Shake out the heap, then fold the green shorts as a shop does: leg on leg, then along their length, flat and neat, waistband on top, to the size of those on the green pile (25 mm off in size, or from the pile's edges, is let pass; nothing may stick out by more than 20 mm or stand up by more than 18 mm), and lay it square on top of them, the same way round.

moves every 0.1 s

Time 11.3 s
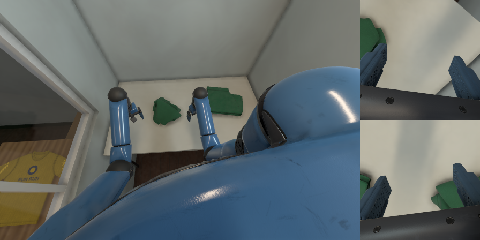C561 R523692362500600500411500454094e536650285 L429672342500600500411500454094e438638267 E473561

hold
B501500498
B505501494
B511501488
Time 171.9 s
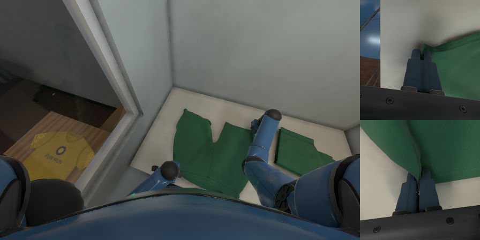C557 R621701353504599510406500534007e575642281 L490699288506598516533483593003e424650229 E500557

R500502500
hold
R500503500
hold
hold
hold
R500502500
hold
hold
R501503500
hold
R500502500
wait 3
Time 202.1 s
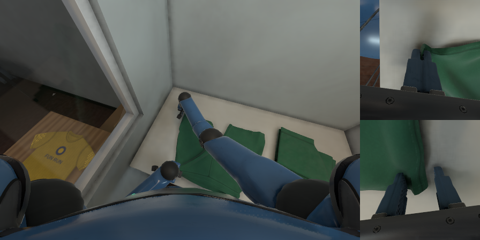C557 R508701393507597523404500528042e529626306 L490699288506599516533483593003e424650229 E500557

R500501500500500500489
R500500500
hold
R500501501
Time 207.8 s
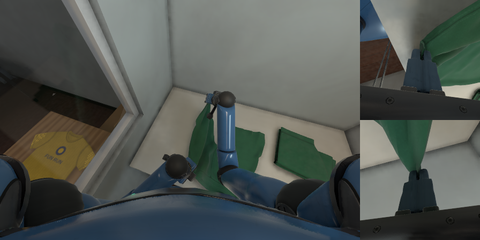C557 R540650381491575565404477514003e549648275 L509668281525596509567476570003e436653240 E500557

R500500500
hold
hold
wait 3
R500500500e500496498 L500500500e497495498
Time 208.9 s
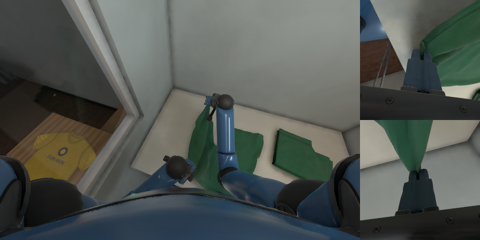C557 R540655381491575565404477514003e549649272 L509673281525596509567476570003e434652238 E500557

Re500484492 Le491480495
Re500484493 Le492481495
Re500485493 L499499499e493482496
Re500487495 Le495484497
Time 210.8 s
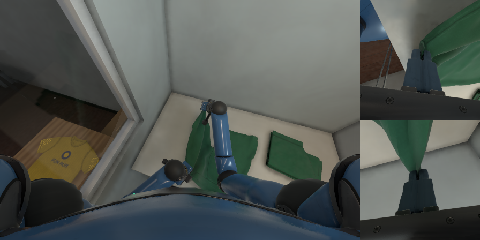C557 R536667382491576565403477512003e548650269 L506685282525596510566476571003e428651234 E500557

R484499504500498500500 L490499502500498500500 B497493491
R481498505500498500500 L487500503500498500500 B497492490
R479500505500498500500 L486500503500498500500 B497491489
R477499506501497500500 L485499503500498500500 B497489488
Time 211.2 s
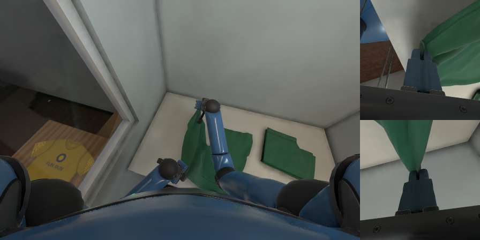C557 R528667384489576564403477510003e547649272 L501685283525596510564476573003e426650231 E500557

R474499506500497501500 L484500504500498501500 B496488487
R473499506500497501500 L483500504500497501500 B496488486
R471499506500497500500 L481499503500497500500 B495488485
R469499506500497500500 L479499504500497500500 B495487485
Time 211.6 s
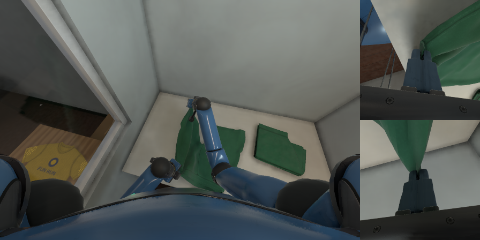C557 R515667387486576564403477506003e542647276 L493685285524596511561476576003e423649225 E500557

R467499506501497500500 L478499504500497500500 B495486484
R466499506501496500500 L479499503500497500500 B495485483
R466500506500496500500 L479500503500497501500 B495485483
R466499505500497500500 L478500503501497501500 B495485482
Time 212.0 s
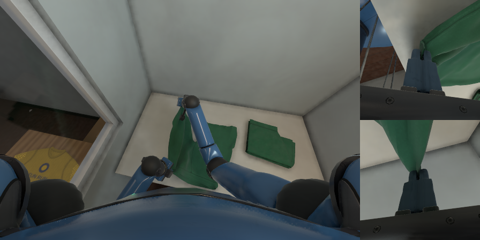C557 R499667390482575563403477500003e536644281 L482684287523596513556476579003e422647217 E500557

R464499505500496501500 L476500503500496500500 B494485482
R463499504500496501500 L476500503500496500500 B494484482
R464499503500496500500 L477499501500497500500 B495485482
R465499503500496500500 L477499501500497500500 B495485482
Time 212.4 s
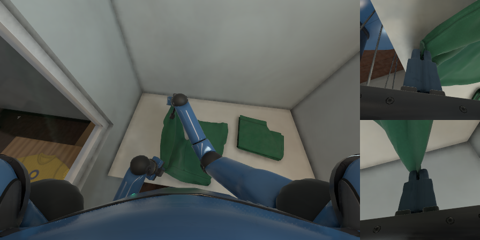C557 R482667392478576562403477494003e530641286 L472684289523596514552476582003e426645209 E500557

R465499503500497500500 L477500502500497501500 B494485482
R465499503500497500500 L478500502500497501500 B495485483
R467499502501496500500 L478500500500497500500 B495486484
R468499501501497500500 L479500500500497500500 B495486484
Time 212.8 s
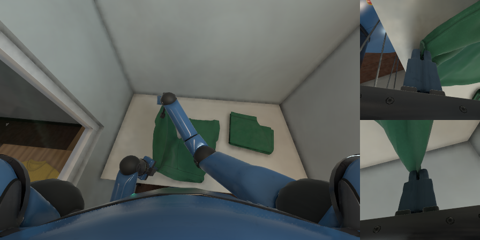C557 R467667393476575561403477489003e522636290 L462685289522596515547476585003e435643203 E500557

R469500500500497500500 L480499500500497500500 B495487484
R471499500500497501500 L481499500500497501500 B496488486
R473499500500497501500 L483500500500497501500 B496489487
R475499500500497500500 L484500500500498500500 B496489487
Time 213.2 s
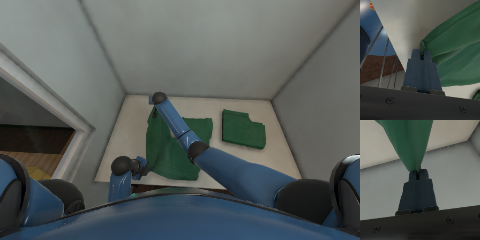C557 R454667394472575560404477485003e516631293 L454685289521596516543476587003e443642201 E500557

R478500500500498500500 L485499500500498500500 B497490488
R480499500500498500500 L487499499500498500500 B497491490
R482499499500498500500 L489500499 B497493492
R485499499 L490500499500499500500 B498494493
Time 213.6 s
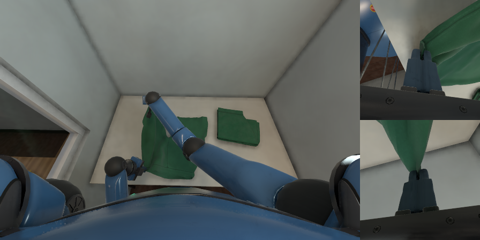C557 R446667393471576559404477482003e511627296 L448685289521596517541476588003e451642202 E500557

R487499499500499500500 L491500499 B498495493
R490500499500498500500 L493500500500499500500 B498495495
R493500500 L496499500 B499497497
R497499500 L498499499
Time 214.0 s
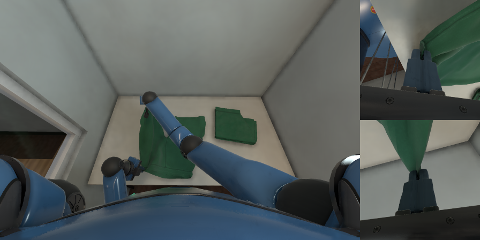C557 R442667393470576558405477481003e509624297 L446685289521596517540476588003e454643203 E500557

hold
R499500500 L499500500
hold
hold
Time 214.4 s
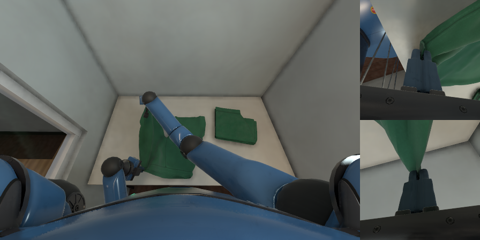C557 R442667393470576558405477481003e510624296 L446685289521596517540476588003e455643203 E500557

hold
hold
hold
R505496500 L504497499500504501500
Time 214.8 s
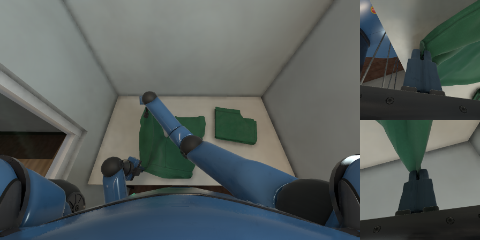C557 R442667393470576558405477481003e509624297 L446684289520596517541476588003e454643203 E500557

R511491501500501499500 L509494498500508502500
R517487502500501498500 L514490498500511502500
R522484503500501498500 L517488498500514503500
R524486503500501498500 L519489498500516504500
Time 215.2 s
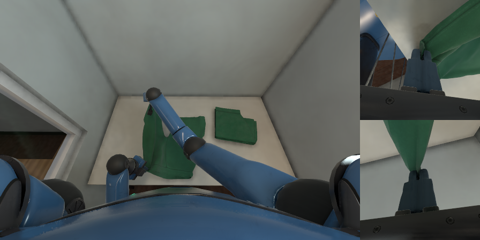C557 R449662394472576559404479482003e513626296 L451681288519597514555477581003e447643203 E500557

R525489503500501498500 L519491498500516503500
R524492502500501498500 L519493498500516502500
R524494502499502498500 L520494498500516502500
R524496502499502498500 L520495499501516501500
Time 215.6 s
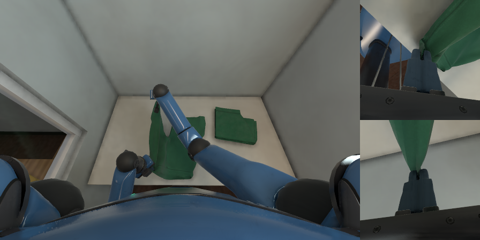C557 R461658395476578558403482485003e517629295 L461677288517598510576480562003e437645207 E500557

R524496501499501498500 L520496499502517500500
R524497500498501498500 L520497499502517499500
R524497500498502498500 L520497499501516500500
R526498501499502497500 L520497499501516500500
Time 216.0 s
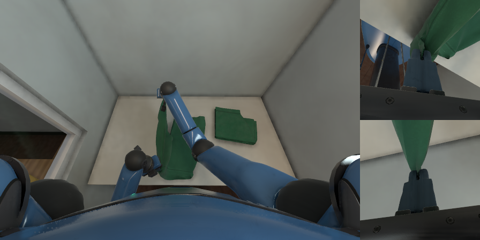C557 R472657395480580557402485487003e521631295 L470676288519598508589479540003e431647212 E500557

R526499501499502498500 L521498500502516500500
R528501500498502499500 L521499499502516500500
R529502500498501499500 L522500499502516499500
R531505500498502499500 L523503499503515499500
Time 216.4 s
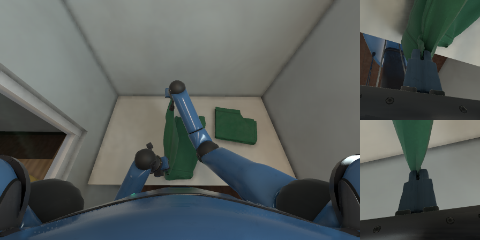C557 R485657395483582555401486489003e527634295 L479676288521597507596478517003e429648219 E500557

R533509500498502500500 L524505499503514500500
R534512500498502500500 L523507500503514500500
R534515500497502500500 L523509500503515499500
R533516500497502501500 L523510499503515499500
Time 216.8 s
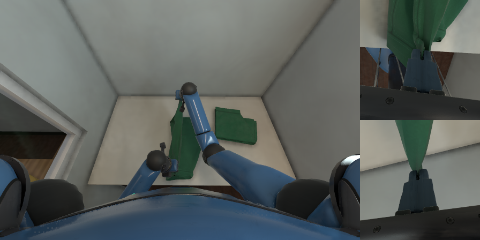C557 R500663395484584552401486493003e533637293 L490680288523597507597478494003e428650226 E500557

R532517500498502501500 L521510499503514500500
R531517500498502501500 L519510500503513500500
R529518500498502501500 L518511499503512500500
R526520499498501502500 L517512499503510500500
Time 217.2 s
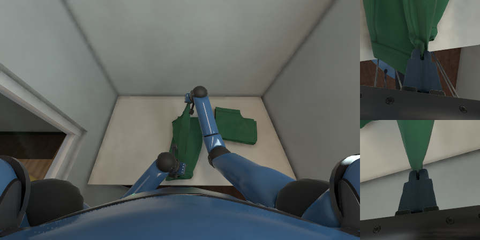C557 R513672395484586549401483496003e540639291 L499685287523597507594479474003e429651230 E500557

R524521499498501503500 L516513500503508500500
R524523499498501503500 L515514500502508500500
R523525500499501503500 L514515499502509500500
R522527500499501502500 L513516499503509500500
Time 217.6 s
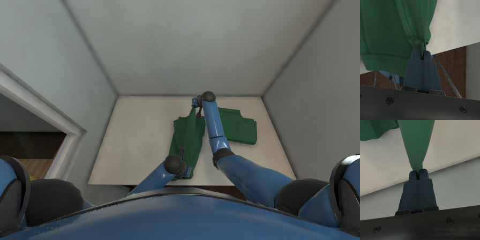C557 R524683395480586547402479498003e545641289 L505692287524597508590481461003e430652233 E500557

R521527499498501502500 L512517499503508500500
R516523499499501502500 L509514500502506500500
R511516499500501502500 L505510500501505500500
R505508499 L502505499
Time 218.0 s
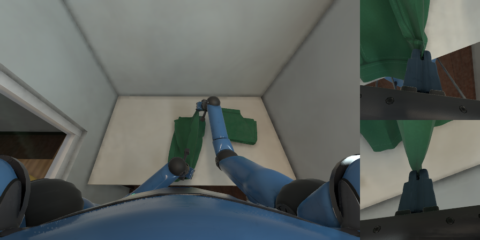C557 R530692395478586546403476500003e548642288 L509698287524597509586482453003e431652235 E500557

L501501499
R500499500
hold
hold
hold
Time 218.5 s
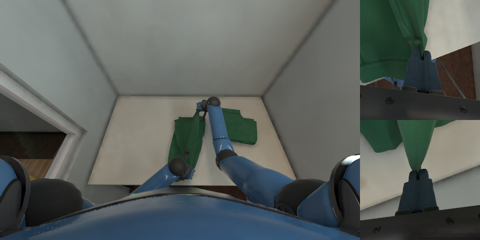C557 R530692395478586546403476500003e548642288 L509698287525597509586482453003e431652235 E500557

R494494500500500499500 L495495500499498501500
R487487501 L490490500499495501500
R480481501501499498500 L484485500498493500500
R475477500502499497500 L480482500497492500500
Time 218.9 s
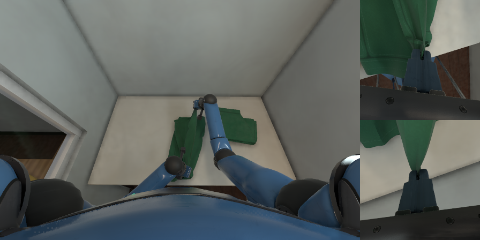C557 R524686395480586546402478499003e546641289 L504693288524597508590481461003e429651233 E500557

R472476500502499497500 L478482499497491501500
R471476500502499497500 L478483499497490501500
R471478500502499497500 L479485500497490501500
R471479500502499497500 L480486500497490501500
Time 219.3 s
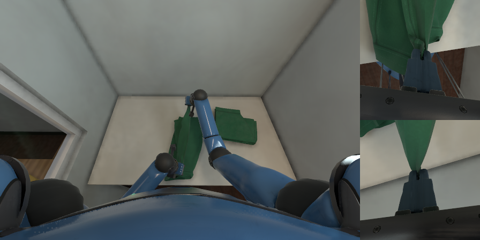C557 R511676395484586549402483497003e540640290 L494685288522597508595481476003e428651229 E500557

R470480501502499497500 L479488500497489501500
R469481501502498498500 L479490500497489501500
R467481500503498499500 L479491500497489500500
R466482500503498500500 L479492500497489499500
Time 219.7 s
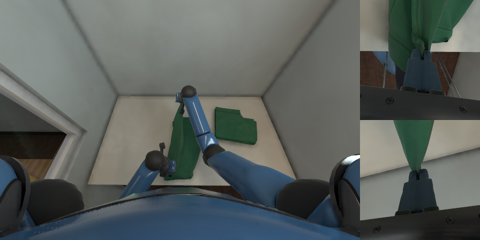C557 R497667395485584552401486494003e534638292 L485681288521598507598480493003e427649224 E500557

R466482500503498500500 L480492500497488499500
R466483500 L480493500497488500500
R466486500502498500500 L480494500498488500500
R466489500503498500500 L480495500498488500500
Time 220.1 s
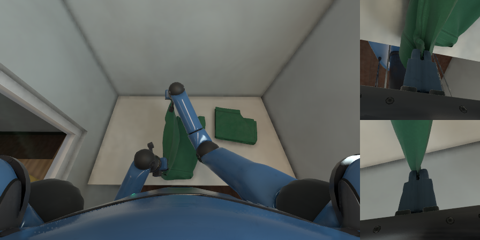C557 R481660395484583554401487491003e526634295 L476678288521598507597479512003e429648218 E500557

R465493500503498500500 L480498500497488500500
R466498499503498501500 L480500500497488500500
R466504499 L479503500498487500500
R467509499502499502500 L479507500498487501500
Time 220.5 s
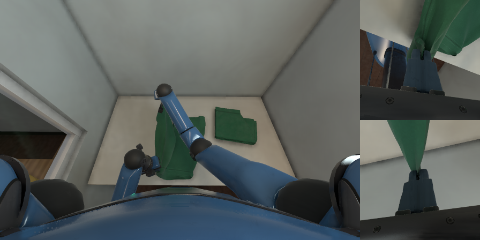C557 R466661395482581556402486488003e519630296 L466679288520598507592479532003e433647212 E500557

R467514499503499503500 L480511500498487501500
R468518499502499502500 L481513500498487501500
R474516499502499502500 L484512499499489501500
R482513499 L488509499499492501500
